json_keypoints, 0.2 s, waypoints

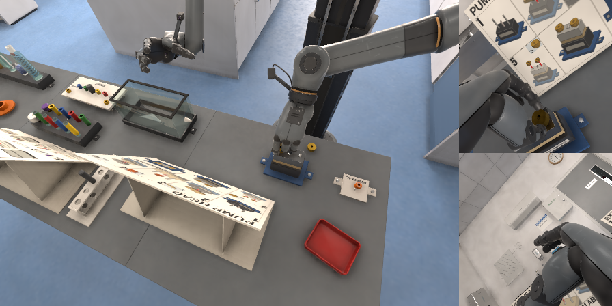R 473 -254 1077, 30 94 16, 84 -34 42, 96, tips 17 -13 122, 29 106 123, 6 107 125, -18 107 121. L 445 75 890, -1 0 -100, -97 -24 1, 9, tips 15 -29 123, 25 -65 124, 6 -45 64, -13 -41 57. Base. Camera 783 196 1420, -39 -37 -85, -58 81 -8
{"right": {"points": [437.1, -366.7, 1057.6, 423.7, -234.2, 1052.9, 521.4, -273.4, 1101.7], "thumb": [16.8, -12.6, 122.0], "index": [29.1, 106.0, 123.5], "middle": [5.6, 106.9, 124.6], "ring": [-18.0, 106.8, 121.1]}, "left": {"points": [445.7, 75.2, 1009.9, 430.4, 71.3, 890.1, 458.7, 78.3, 889.8], "thumb": [14.7, -29.0, 123.0], "index": [25.1, -64.7, 124.4], "middle": [5.6, -44.7, 63.7], "ring": [-13.4, -41.4, 57.2]}, "base": [0.0, 0.0, 0.000]}

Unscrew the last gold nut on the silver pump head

{"right": {"points": [437.7, -366.8, 1057.2, 424.3, -234.2, 1052.5, 522.0, -273.4, 1101.2]}, "left": {"points": [445.3, 72.7, 1009.8, 437.0, 66.7, 889.9, 451.9, 80.0, 889.8], "thumb": [20.1, -50.4, 116.0], "index": [23.1, -43.6, 116.4], "middle": [5.6, -44.8, 63.6], "ring": [-13.3, -41.8, 56.8]}, "base": [-0.1, 0.0, 0.000]}
